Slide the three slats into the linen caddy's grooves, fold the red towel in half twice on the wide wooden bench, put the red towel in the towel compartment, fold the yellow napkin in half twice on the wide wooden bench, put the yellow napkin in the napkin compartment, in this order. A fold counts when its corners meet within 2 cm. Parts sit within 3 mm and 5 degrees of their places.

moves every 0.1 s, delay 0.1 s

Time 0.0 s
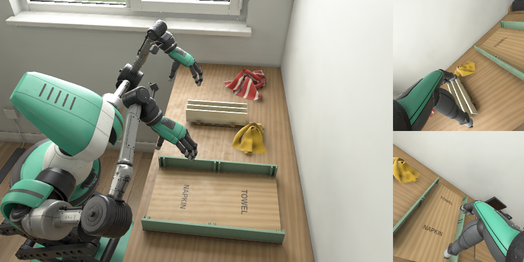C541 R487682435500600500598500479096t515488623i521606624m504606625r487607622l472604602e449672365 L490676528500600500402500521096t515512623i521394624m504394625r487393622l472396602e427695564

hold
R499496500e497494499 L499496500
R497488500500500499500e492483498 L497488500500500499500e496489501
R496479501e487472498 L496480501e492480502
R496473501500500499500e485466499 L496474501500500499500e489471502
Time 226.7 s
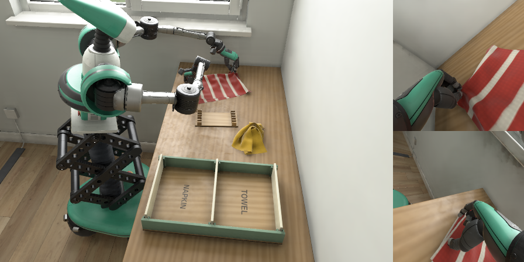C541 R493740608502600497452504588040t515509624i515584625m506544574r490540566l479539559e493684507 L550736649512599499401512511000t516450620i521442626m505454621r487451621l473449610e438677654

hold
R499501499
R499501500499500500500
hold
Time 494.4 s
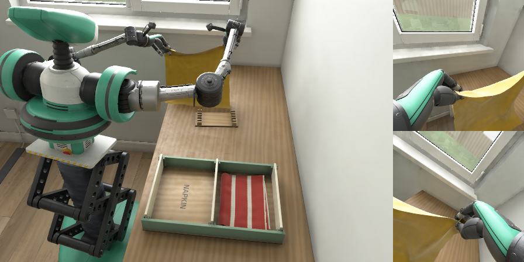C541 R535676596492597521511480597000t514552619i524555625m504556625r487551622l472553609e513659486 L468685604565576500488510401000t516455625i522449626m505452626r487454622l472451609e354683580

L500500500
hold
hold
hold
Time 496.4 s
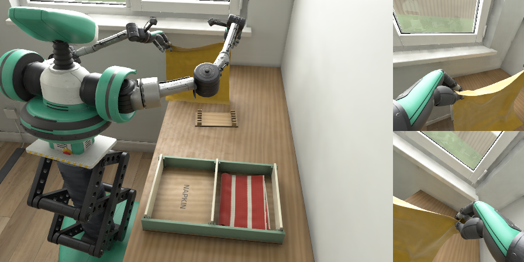C541 R537679606492598517511484598000t514552619i524555625m504556625r487551622l472553609e511657499 L469685614565576501489511401000t516455625i522449626m505452626r487454622l472451609e354681581

R502512506502500499500 L500512507502500500500
R501513506502500500500 L500513507
R500513506502500500500 L501514507502499500500
R500513506502500499500 L501513506503499499500
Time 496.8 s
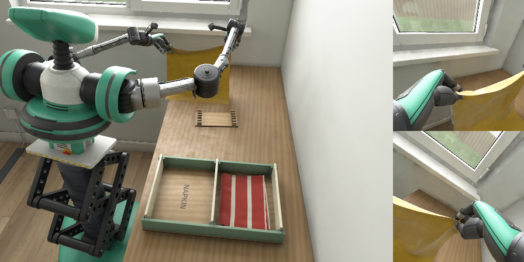C541 R537685610492598520511481598000t514552619i524555625m504556625r487551622l472553609e511659500 L469691617565576504489514402000t516455625i522449626m505452626r487453622l472451609e354684580

R501512505503500499500 L501513505502500499500
R500513505503500500500 L500513505502500500500
R500513505503500500500 L500513506503500500500
R501513505503500500500 L501513506503500499500
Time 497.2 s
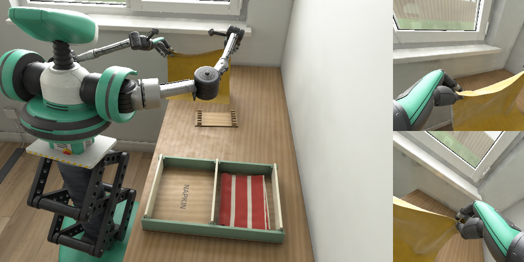C541 R538690612493597523511478597000t514552619i524555625m504556625r487551622l472553609e511662500 L469696619565576506489517402000t516455625i522449626m505452626r487454622l472451609e353687580

R501513505503500500500 L501514506503500499500e498503499
R501513505503500500500 L501513505503500499500
R500513504503500499500 L500512505503500500500
R500511504503500499500 L500511504503500500500
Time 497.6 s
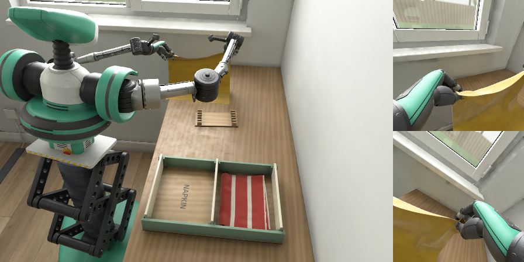C541 R538696614493596528511473596000t514552619i524555625m504556625r487551622l472553609e511664500 L470702622566575509489522403000t516455625i522449626m505452626r487454622l472451609e352689579

R501508503 L500508503
R501505502502500500500 L500505502
R500503501 L500502501501499500500
R500502500
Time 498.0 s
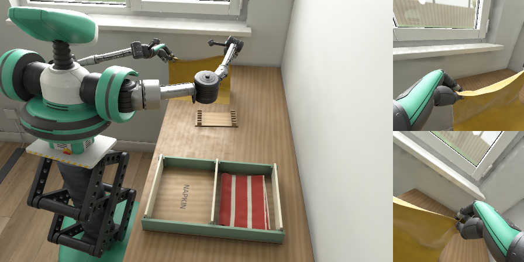C541 R538699616494595531511470595000t514552619i524555625m504556625r487551622l472553609e511666500 L470706624566574511489524404000t516455625i522449626m505452626r487454622l472451609e352690578

hold
hold
R499499500
hold
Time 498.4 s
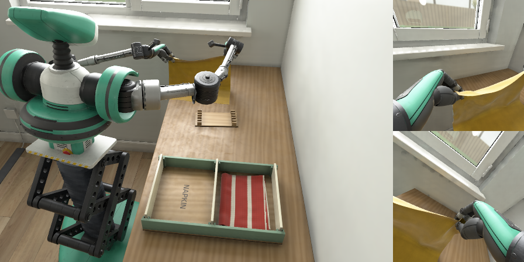C541 R538700616494595531511470595000t514552619i524555625m504556625r487551622l472553609e511666500 L470706624566574512489524404000t516455625i522449626m505452626r487454622l472451609e352690578

hold
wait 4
L500501500501501500500
R500501499 L500502500
R500502499 L499504500501501500500
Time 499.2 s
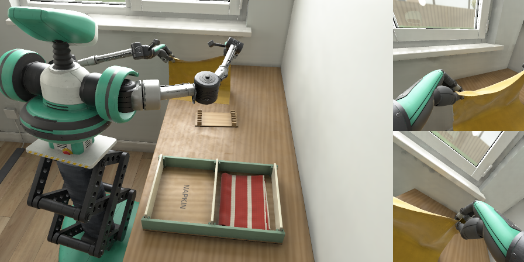C541 R538700616494595531511470595000t514552619i524555625m504556625r487551622l472553609e511666500 L470706624566574512488525404000t516455625i522449626m505452626r487454622l472451609e352690578

R500504499 L499505499502502500500
R500505498501500499500 L500508500504503500500
R500507498 L500510500504503501500
R501508498 L499511500504503501500
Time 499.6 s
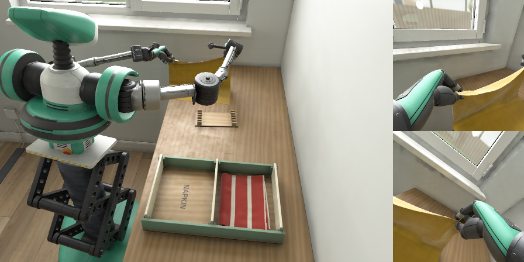C541 R538702615495595531510469595000t514552619i524555625m504556625r487551622l472553609e511667499 L470710624566574512484529406000t516455625i522449626m505452626r487454622l472451609e351692578

R501507498501500500500 L498510500504503501500
R501508498501500499500 L499510500504503501500
R500509497501500499500 L500508500504503501500
R500509496502500499500 L500507500503503501500
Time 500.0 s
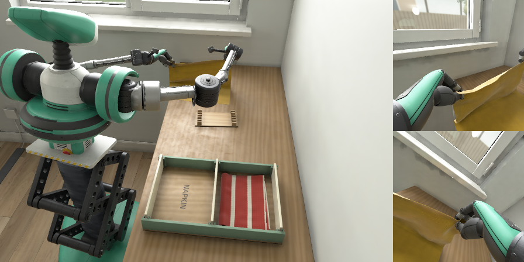C541 R539706615495594533510468594000t514552619i524555625m504556625r487551622l472553609e511668497 L470714624565575514480535408000t516455625i522449626m505452626r487454622l472451609e350694577

R500509496 L500506500503503501500
R500509495502500500500 L500508499504504501500
R500508495503499500500 L500510498505505502500
R500508495 L500510498505506503500e497497502
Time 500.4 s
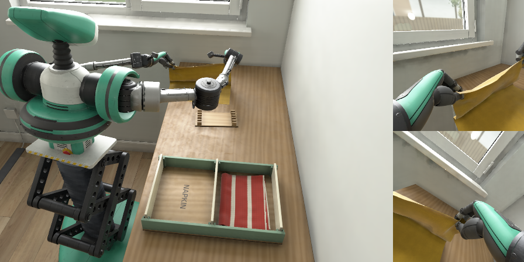C541 R539710612496593536509464593000t514552619i524555625m504556625r487551622l472553609e512670494 L470718623564576514472540412000t516455625i522449626m505452626r487454622l472451609e349695577

R500507495502500500500 L500509498506506503500
R500507494503500500500 L500508499505505502500
R500509494503500499500 L500508498504504502500
R500510494502500499500 L500506498503503502500
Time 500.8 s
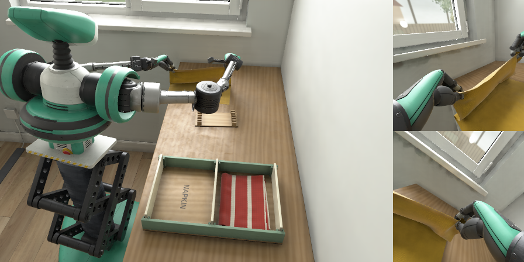C541 R539713611496592539509461592000t514552619i524555625m504556625r487551622l472553609e512671491 L470722623562577515465544417000t516455625i522449626m505452626r487454622l472451609e348694577

R500509493502500500500 L500505497503503502500
R500507493503500500500 L499506496504504504500
R500507494503500500500 L499507494505505505500
R500507494502500500500 L499508493505505505500
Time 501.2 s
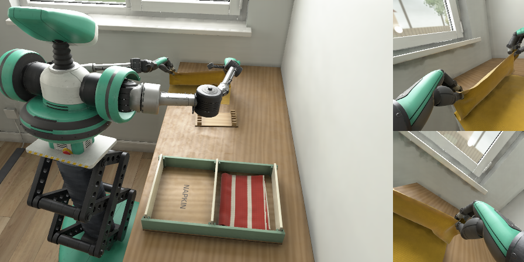C541 R539717608497590543509458590000t514552619i524555625m504556625r487551622l472553609e513673487 L470725621558580516457547423000t515455625i522449626m505452627r487454622l472451609e347694578

R500507494502500500500 L499508493505505504500
R500506494502500500500 L500507494505504504500
R500507493502500500500 L500506495504503503500
R500508492503500500500 L499504496503503503500
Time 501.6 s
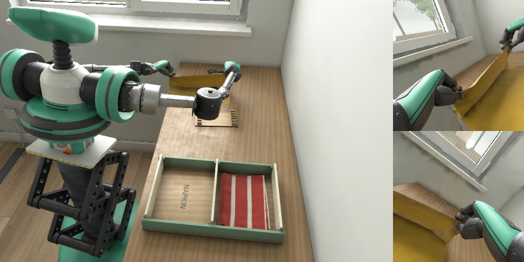C541 R539721605497589546509455589000t514552619i524555625m504556625r487551622l472553609e513674484 L470728618555581518450549428000t515455625i522449626m505452627r487454622l472451609e347694578

R499508492 L499504496503502503500
R499506494502500500500 L499504494505502504500
R500505495 L499506492506503505500
R500505494501500500500 L499507491506503506500
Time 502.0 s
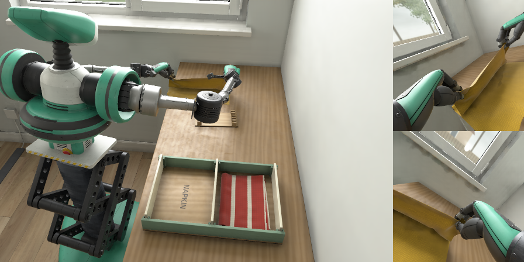C541 R539724603497588548509452587000t514552620i524555625m504556625r487551622l472553609e513675482 L469731616550584522445551434000t515455625i522449626m505451627r487454622l472451609e347694578

R500504494502500500500 L499507490506503505500e501496502
R499506493 L499505493505503504500
R499507493502500500500 L499504495503502504500
R499507493502500499500 L499504495503501504500
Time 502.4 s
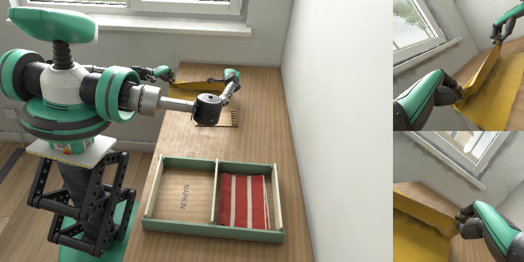C541 R539726600497586550509450586000t514552620i524555625m504556625r487551622l472553609e512676479 L469733613546585526439551439000t515455625i522449626m505451627r487453622l472451609e347692578

R500507493502500499500 L500504494503501503500
R500505493 L500505492504502504500
R500504494501500500500 L499505491504502505500
R500503496 L499504492504501505500
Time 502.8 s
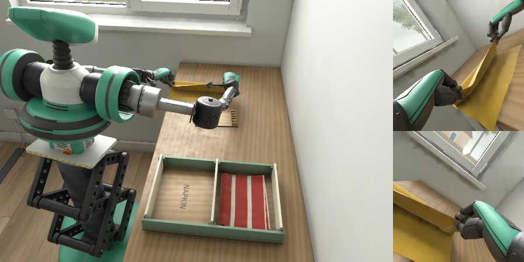C541 R539729597498585552509448585000t514552620i524555625m504556625r487551622l472553609e512677476 L469735610542586529435551443000t515455625i522449626m505451627r487454622l472451609e348692578

R499503497501500500500 L499504494503501504500
R499502498 L499502496
R500501498 L499501498501501501500
hold
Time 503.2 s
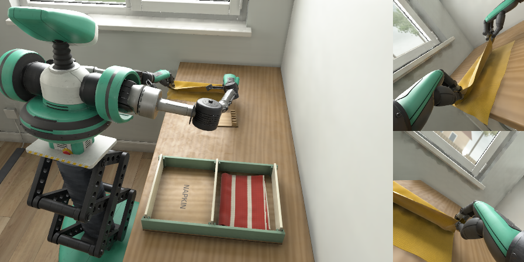C541 R539730596498585553509448585000t514552620i524555625m504556625r487551622l472553609e512677475 L469736608539587531433550445000t515455625i522449626m505451627r487454622l472451609e349692578

L500500499
hold
hold
L499500500
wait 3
R500499499
R500499498e499504498 L500499498
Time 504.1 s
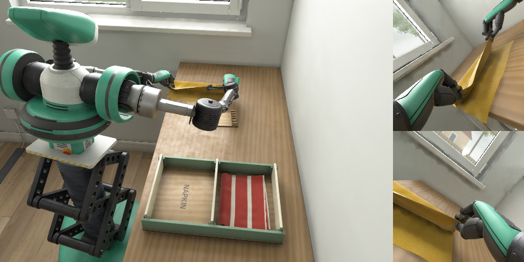C541 R539730596498585553509448585000t514552620i524555625m504556625r487551622l472553609e512677475 L469737608539587531433550445000t515455625i522449626m505451627r487454622l472451609e349692578

R499499497 L499498497
R499499495 L499498496
R500498495 L499498496
R500499494 L499499495
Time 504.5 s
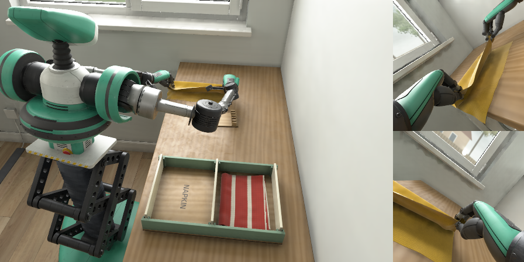C541 R538729594498585553509448585000t514552620i524555625m504556625r487551622l472553609e512678473 L469736606539587531433550445000t515455625i522449626m505451627r487453622l472451609e349692578

R500500494 L499500495
R500500494e499503495 L499500495
R499501495 L499500496
R499502494 L499500497
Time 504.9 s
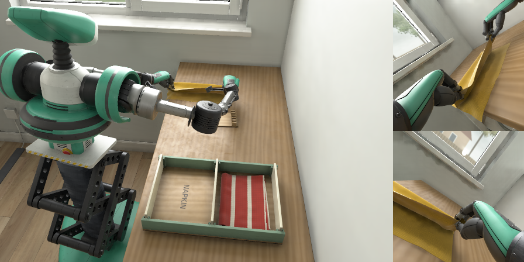C541 R538730592498585552509448585000t514552620i524555625m504556625r487551622l472553609e511678471 L468736605539587531433550445000t515455625i522449626m505451627r487454622l472451609e348693578

R500501495 L499500497
R500502495 L499500496
R499501496e499504497
hold
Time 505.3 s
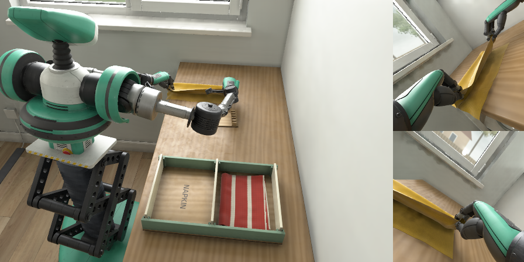C541 R538730590498585553509448585000t514552620i524555625m504556625r487551622l472553609e511678469 L468736603539587531433550445000t515455625i522449626m505451627r487454622l472451609e348693578

R500500499
hold
hold
R500501499 L500500499
R500502499 L500501499
